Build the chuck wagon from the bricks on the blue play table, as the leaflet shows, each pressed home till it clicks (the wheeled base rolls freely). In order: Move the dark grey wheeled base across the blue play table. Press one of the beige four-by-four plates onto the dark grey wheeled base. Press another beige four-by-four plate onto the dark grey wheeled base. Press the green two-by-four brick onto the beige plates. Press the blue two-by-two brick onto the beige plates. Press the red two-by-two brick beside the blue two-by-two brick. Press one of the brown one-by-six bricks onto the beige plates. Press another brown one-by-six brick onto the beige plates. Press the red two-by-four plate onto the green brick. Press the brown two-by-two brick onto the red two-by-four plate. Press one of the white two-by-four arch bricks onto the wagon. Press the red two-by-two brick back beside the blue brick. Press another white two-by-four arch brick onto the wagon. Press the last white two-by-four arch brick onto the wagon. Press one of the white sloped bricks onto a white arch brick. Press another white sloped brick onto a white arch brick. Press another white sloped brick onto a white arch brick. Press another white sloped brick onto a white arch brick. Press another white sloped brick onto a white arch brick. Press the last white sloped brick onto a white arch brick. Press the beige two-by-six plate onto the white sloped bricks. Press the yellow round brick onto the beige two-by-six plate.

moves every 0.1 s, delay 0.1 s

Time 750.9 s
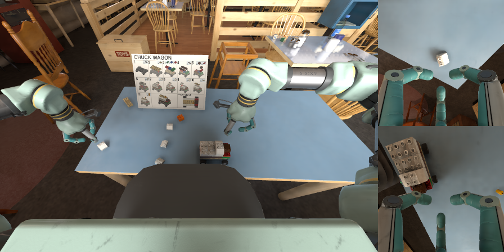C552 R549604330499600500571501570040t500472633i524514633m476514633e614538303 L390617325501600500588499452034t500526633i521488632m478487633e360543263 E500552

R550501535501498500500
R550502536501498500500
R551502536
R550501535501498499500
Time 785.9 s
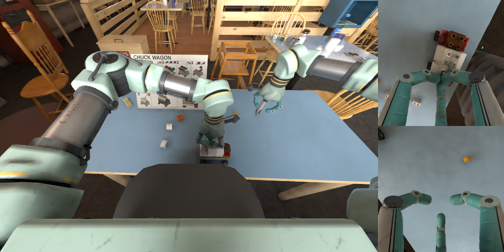C552 R586606358500600501568500573040t500472633i524514633m475514633e620538296 L522612316506600498571494430004t500510632i509495632m491495632e450541324 E500552

L500502499
hold
L499499499500500500500
hold
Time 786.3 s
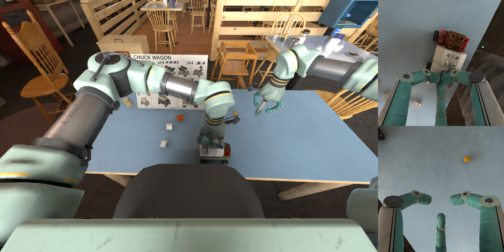C552 R586606358500600501568500573040t500472633i524514633m475514633e620538296 L523613316505600498571495430004t500510632i509495632m491495632e451541324 E500552

hold
L499499499i489509490m512506491
hold
hold
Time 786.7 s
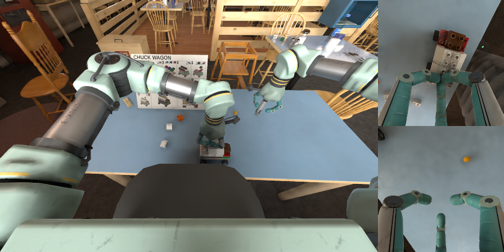C552 R586606358500600501568500573040t500472633i524514633m475514633e620538296 L523613316505600498571495430004t500510632i509495632m492495632e451541324 E500552

hold
L499500499
hold
hold
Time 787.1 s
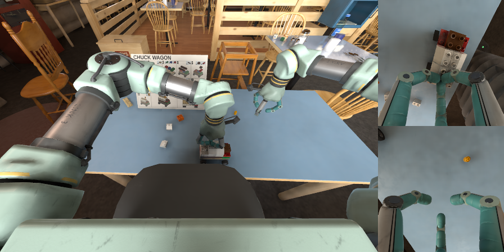C552 R586606358500600501568500573040t500472633i524514633m475514633e620538296 L523613316505600498571495430004t500510633i509495632m492495632e451541324 E500552

L498500499
hold
L499501499
hold
